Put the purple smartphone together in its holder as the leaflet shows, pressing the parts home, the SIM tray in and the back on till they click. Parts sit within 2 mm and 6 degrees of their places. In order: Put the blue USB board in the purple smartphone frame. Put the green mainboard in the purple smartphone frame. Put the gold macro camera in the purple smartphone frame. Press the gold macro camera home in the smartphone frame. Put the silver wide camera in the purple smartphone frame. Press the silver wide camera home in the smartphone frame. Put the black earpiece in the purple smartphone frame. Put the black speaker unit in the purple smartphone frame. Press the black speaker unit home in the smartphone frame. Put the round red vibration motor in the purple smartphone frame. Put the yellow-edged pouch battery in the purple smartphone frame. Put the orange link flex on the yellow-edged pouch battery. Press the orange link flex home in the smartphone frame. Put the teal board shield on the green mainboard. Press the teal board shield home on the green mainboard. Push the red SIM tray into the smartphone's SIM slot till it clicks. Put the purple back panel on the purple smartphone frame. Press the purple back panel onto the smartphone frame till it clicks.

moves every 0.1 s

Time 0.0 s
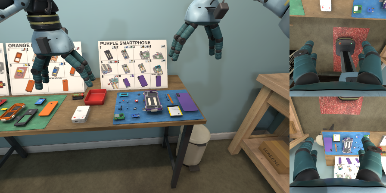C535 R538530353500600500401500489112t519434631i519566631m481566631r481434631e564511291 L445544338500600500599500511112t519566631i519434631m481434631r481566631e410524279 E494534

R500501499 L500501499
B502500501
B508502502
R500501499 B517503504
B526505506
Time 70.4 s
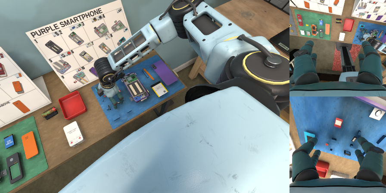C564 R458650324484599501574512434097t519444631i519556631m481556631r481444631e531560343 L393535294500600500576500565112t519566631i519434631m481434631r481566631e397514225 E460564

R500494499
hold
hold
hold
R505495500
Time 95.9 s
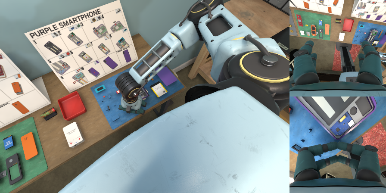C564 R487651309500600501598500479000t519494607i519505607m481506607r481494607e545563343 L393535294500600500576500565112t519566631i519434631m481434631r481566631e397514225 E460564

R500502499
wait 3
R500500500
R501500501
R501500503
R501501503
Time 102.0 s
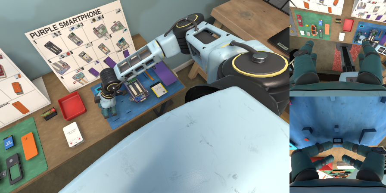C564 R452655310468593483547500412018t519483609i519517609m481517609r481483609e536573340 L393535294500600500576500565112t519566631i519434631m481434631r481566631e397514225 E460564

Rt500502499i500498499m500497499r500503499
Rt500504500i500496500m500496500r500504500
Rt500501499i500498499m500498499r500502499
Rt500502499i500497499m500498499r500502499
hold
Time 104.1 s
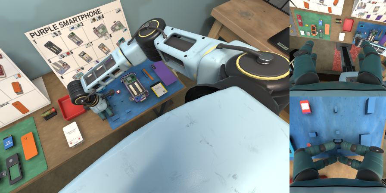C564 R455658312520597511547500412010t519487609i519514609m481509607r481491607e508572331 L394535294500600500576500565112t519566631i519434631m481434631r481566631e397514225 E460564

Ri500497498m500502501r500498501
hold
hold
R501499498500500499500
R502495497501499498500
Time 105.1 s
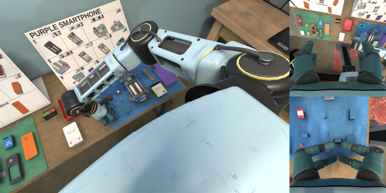C564 R459655305532593519549501413011t519487609i519514609m481510607r481490607e503571328 L394535294500600500576500565112t519566631i519434631m481434631r481566631e397514225 E460564

R513502476506498490500i500497498m500501500r500499500
R509504481504499492500
R505505487
R502505493501500497500
hold
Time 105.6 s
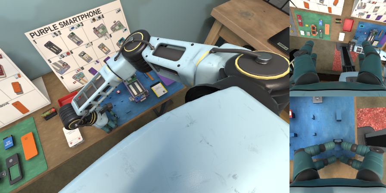C564 R463656299540588523550500413011t519487610i519514609m481511608r481489608e499574322 L394535294500600500576500565112t519566631i519434631m481434631r481566631e397514225 E460564

R500502498i500496498
hold
Rm500499500r500501500
hold
hold
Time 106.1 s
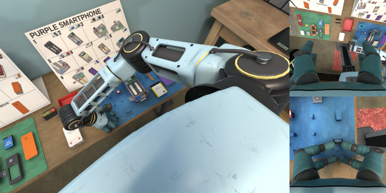C564 R463656299541588524550500413011t519487609i519514609m481510607r481490607e498574322 L394535294500600500576500565112t519566631i519434631m481434631r481566631e397514225 E460564

Rt500501499i500498499
Rt500501500i500500499m500501500r500499500
Rt500498500i500502500m500503500r500497500
Rt500495500i500505500m500505500r500495500
Rm500505500r500495500
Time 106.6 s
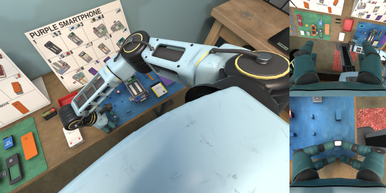C564 R463656299541588524550500414017t519484609i519517609m481513608r481487608e498574322 L394535294500600500576500565112t519566631i519434631m481434631r481566631e397514225 E460564

Ri500502500m500505501r500495501
hold
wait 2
Rm500501501r500499501
R500500499499500502500
R499499498497500506500
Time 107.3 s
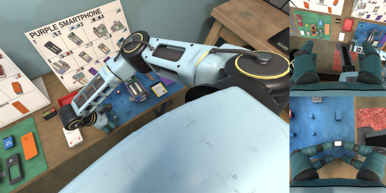C564 R463656299540589523550500414020t519482609i519518609m481517609r481483609e498574322 L394535294500600500576500565112t519566631i519434631m481434631r481566631e397514225 E460564

R499497499494500512500
R500495499490500518500
R500493499486500524500
R500492498484500527500
R500493498484500526500
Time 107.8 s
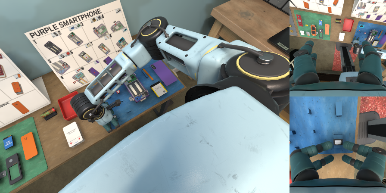C564 R462654298513599508550501414020t519482609i519518609m481517609r481483609e513571334 L394535294500600500576500565112t519566631i519434631m481434631r481566631e397514225 E460564

R500494499487500522500
R500497499490500515500
R500499499495500508500
hold
hold
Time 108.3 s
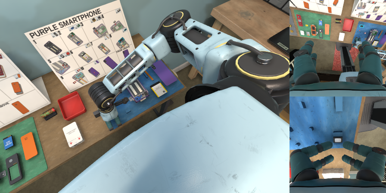C564 R461652298491599495550500414020t519482609i519518609m481517609r481483609e526571339 L393535294500600500576500565112t519566631i519434631m481434631r481566631e397514225 E460564

hold
hold
R500506499
R500510499
R500512498
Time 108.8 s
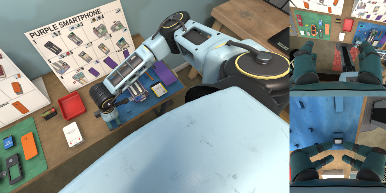C564 R461654298491599495550500414020t519482609i519518609m481517609r481483609e526571339 L393535294500600500576500565112t519566631i519434631m481434631r481566631e397514225 E460564

R500509498
R500506498
hold
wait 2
Rt500505500i500495500m500495500r500505500
hold
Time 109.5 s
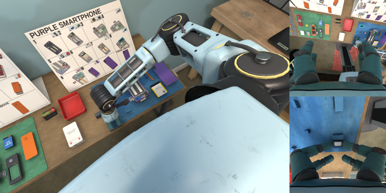C564 R461656298491599495550500414018t519483609i519517609m481517609r481483609e525573338 L393535294500600500576500565112t519566631i519434631m481434631r481566631e397514225 E460564

Rt500505500i500495500m500495500r500505500
Rt500501499i500498499m500499499r500501499
Rt500504497i500495497m500496497r500504497
Ri500494497m500495497r500505497
hold
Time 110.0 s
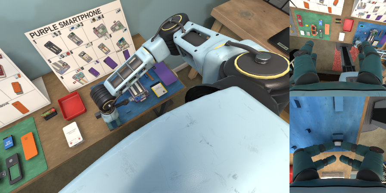C564 R461656298491599495550500414011t519486609i519514609m481511607r481489607e525573338 L393535294500600500576500565112t519566631i519434631m481434631r481566631e397514225 E460564

hold
hold
hold
R500500499t500503498i500495497m500501500r500499500
R503497501m500501501r500499501
R507491504t500503499i500496498
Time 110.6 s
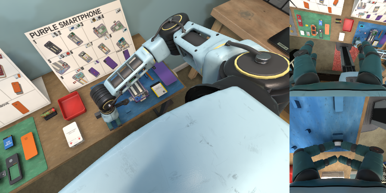C564 R461656298491599495550500414011t519486609i519514609m481508606r481492606e526572338 L393535294500600500576500565112t519566631i519434631m481434631r481566631e397514225 E460564

R518485513e522485510
R530482522499499500500e536479513
R541481531m500501500r500499500
R548483535
R552489538500499499500t500502499i500496498
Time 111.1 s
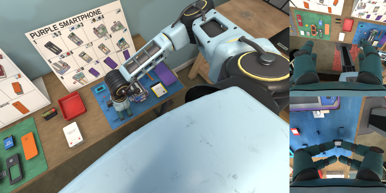C564 R475648308490599494551500414011t519487609i519514609m481509607r481491607e543564343 L393535294500600500576500565112t519566631i519434631m481434631r481566631e397514225 E460564

R552495538501498499500m500501501r500499501
R547500535
R540502530
R529504522500499500500
R520505514
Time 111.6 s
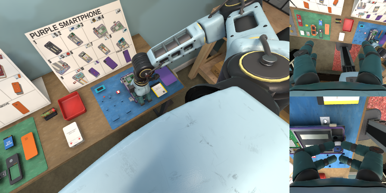C564 R494647323491599494553500415011t519487609i519514610m481510608r481490608e567558340 L393535294500600500576500565112t519566631i519434631m481434631r481566631e397514225 E460564

R511505507i500497498
hold
hold
R500501498500500499500
hold
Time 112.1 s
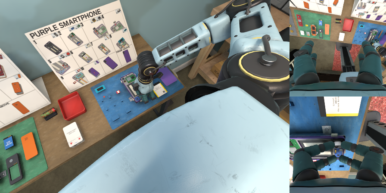C564 R498649326491599494553500415011t519487609i519514610m481510608r481490608e569558339 L393535294500600500576500565112t519566631i519434631m481434631r481566631e397514225 E460564

hold
R499502499
R499503499501501500500
hold
R500502498
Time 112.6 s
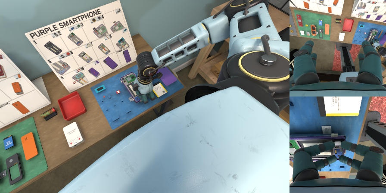C564 R497649326491599495553500415011t519487609i519514610m481510608r481490608e569559339 L393535294500600500576500565112t519566631i519434631m481434631r481566631e397514225 E460564

R500501498
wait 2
Rt500501499i500498499
Rt500501500i500501500
Rt500498500i500502500m500502500r500498500
Rt500495500i500505500m500505500r500495500
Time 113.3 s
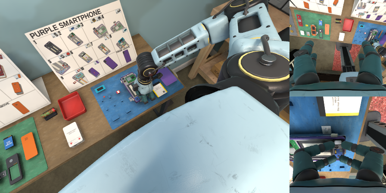C564 R497649326491599495552500415013t519486609i519515610m481511608r481489608e569559339 L393535294500600500576500565112t519566631i519434631m481434631r481566631e397514225 E460564

Rt500496500i500503500m500506500r500494500
Rm500505501r500495501
hold
hold
R499500498
R499498498499499501500
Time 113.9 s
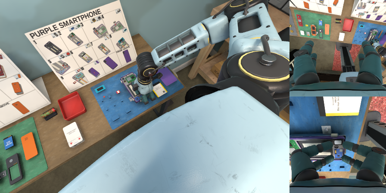C564 R497649325491599495553500415019t519483609i519517609m481516609r481484609e569559339 L393535294500600500576500565112t519566631i519434631m481434631r481566631e397514225 E460564

R498497498
hold
hold
R500500499m500501500r500499500
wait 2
R500501498t500505499i500495499m500495500r500505500
R501503498500500501500m500495500r500505500
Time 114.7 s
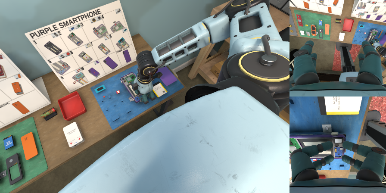C564 R497648325490599494553500415017t519484609i519517609m481517609r481483609e569558339 L393535294500600500576500565112t519566631i519434631m481434631r481566631e397514225 E460564

R501504498t500505500i500495500m500495500r500505500
R501504499t500505500i500495500m500495500r500505500
R500503499t500505500i500495500m500495500r500505500
R500503498t500505500i500495500m500495500r500505500e496498502
R500503498t500505500i500495500m500495500r500505500
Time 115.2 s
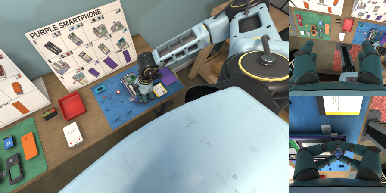C564 R497650325489599493553500415001t519492609i519509609m481509609r481491609e569558339 L393535294500600500576500565112t519566631i519434631m481434631r481566631e397514225 E460564

R500503499i500495500m500495500r500505500
R500503499t500501500i500499500m500499499r500501499
Rt500502499i500496498m500496497r500504497
R500502499t500503498i500495497m500495496r500505496
R500500499
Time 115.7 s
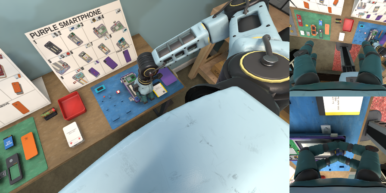C564 R497650325490599494553500415000t519494608i519507608m481506609r481494609e568558339 L393535294500600500576500565112t519566631i519434631m481434631r481566631e397514225 E460564

R500497499
R500495498
R500493498
R500494498
R500496499
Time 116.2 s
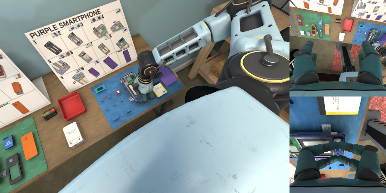C564 R497648325489599494553500415000t519495608i519506608m481506609r481494609e569557339 L393535294500600500576500565112t519566631i519434631m481434631r481566631e397514225 E460564

hold
hold
hold
R489500499500501500500
R477499499500502500500t500500499i500499499m500499499r500501499
R460498500500503500500t500496500i500503500m500503500r500497500
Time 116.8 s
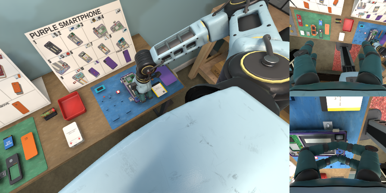C564 R494647325489599493552500415000t519494608i519506608m481506609r481494609e566558340 L393535294500600500576500565112t519566631i519434631m481434631r481566631e397514225 E460564

R446497500501505500500t500495501i500504501m500505501r500495501
R436498500501510499500m500504500r500496500
R431499500501514499500e434509506
R431505500501515500500t500499500e435510500
R433512500501512501500i500501500
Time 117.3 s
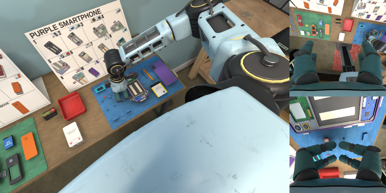C564 R467647326490599495539499408004t519490609i519510609m481511609r481489609e540562344 L393535294500600500576500565112t519566631i519434631m481434631r481566631e397514225 E460564

R440516500501509501500
R449516500501506501500
R463514500501504501500
R475511499
R487507499
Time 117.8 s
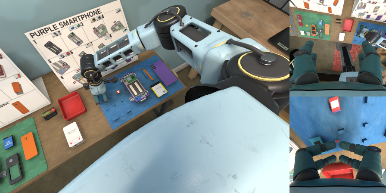C564 R446653327490599496530499405005t519489609i519511609m481511609r481489609e520568338 L394535294500600500576500565112t519566631i519434631m481434631r481566631e397514225 E460564

hold
hold
hold
R501505499
R500509499
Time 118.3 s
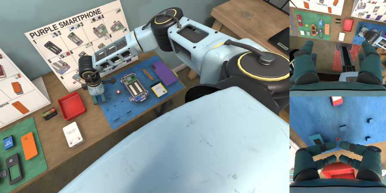C564 R444654327489599497530500405005t519489609i519511609m481511609r481489609e519568338 L393535294500600500576500565112t519566631i519434631m481434631r481566631e397514225 E460564

R500513499500501499500
R500514499
R499511499
R499507499
R500504498
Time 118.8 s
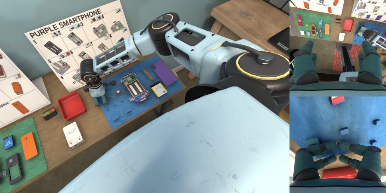C564 R444659327490599497529500404005t519489609i519511609m481511609r481489609e517571336 L393535294500600500576500565112t519566631i519434631m481434631r481566631e397514225 E460564

hold
hold
hold
Rt500505500i500495500m500495500r500505500
Ri500499500
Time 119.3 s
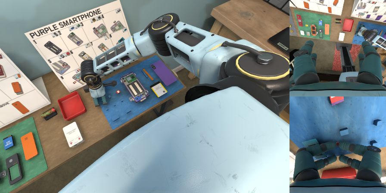C564 R444659327490599497529500404004t519490609i519510609m481510609r481490609e517571336 L393535294500600500576500565112t519566631i519434631m481434631r481566631e397514225 E460564

Rt500503500
R500501499t500500499i500498499m500500499r500500499
Rt500501499i500496498m500498498r500502498
Rt500503498i500493497m500496497r500504497
Ri500494497
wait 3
R501500499
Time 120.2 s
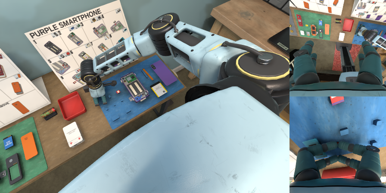C564 R444659327490599497529500404000t519492609i519509609m481506608r481494608e517571336 L393535294500600500576500565112t519566631i519434631m481434631r481566631e397514225 E460564

R504496499
R510490499
R524480498
R540474497
R554471497
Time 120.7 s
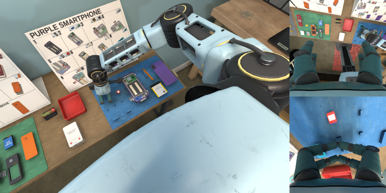C564 R451653327490599497529501404000t519492609i519508609m481506608r481494608e526567340 L394535294500600500576500565112t519566631i519434631m481434631r481566631e397514225 E460564

R563473497
R569484497e564481508
R570495497
R565505496
R556507496
